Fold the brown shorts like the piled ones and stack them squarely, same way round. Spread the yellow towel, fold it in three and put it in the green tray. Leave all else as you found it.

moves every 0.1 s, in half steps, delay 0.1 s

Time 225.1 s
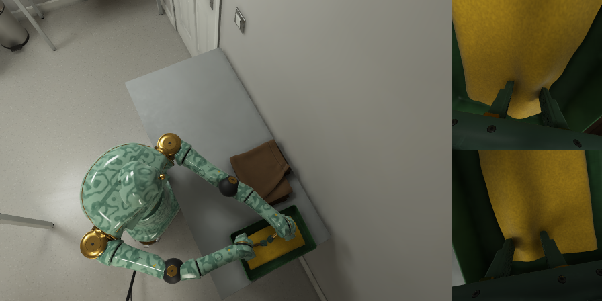C571 R547856251522597506541496409042e465801228 L593856270526597503460508591042e521803312

Le501504502
L500500500
hold
hold
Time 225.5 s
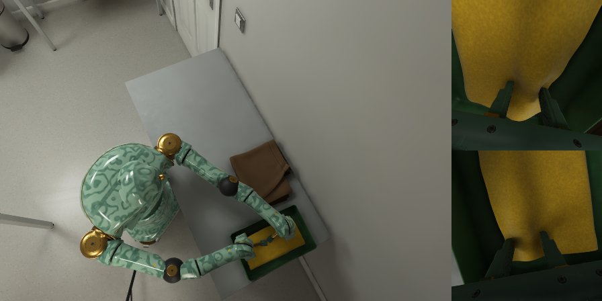C571 R547856251522597506541496409042e466801228 L593856270526597503460508591042e521804312

R498504501500500500503 L500500500500500500505
R498504504500500500507 L498500501500500500510e507504505
L499500503e511512515
R498502504503500501503 L498500505500500500505e512516521
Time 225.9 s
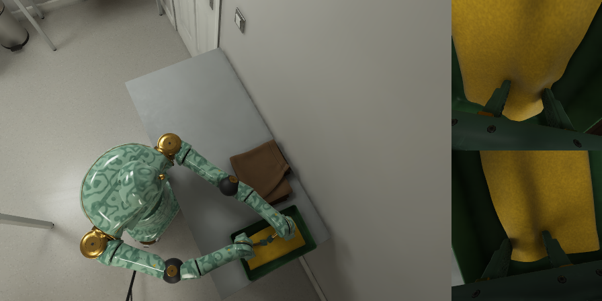C571 R547857251522597505541496409049e465801228 L593856270526597503460508591052e522805314

R496502505 L497500506e513516523
R496502505500500500504 L497500506500500500504e512514521
L497500506
R498502504501500502497 L498500504500500500497
